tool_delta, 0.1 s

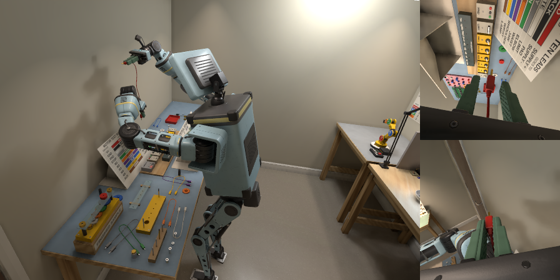R -414 284 1268, -49 25 -83, -85 5 52, 11. L -382 606 1322, 11 84 53, -97 -4 26, 32. Base. Camera 995, 4 49 87, 100 -8 0

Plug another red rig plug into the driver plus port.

R500500500500500500489 L499499503 B500500500
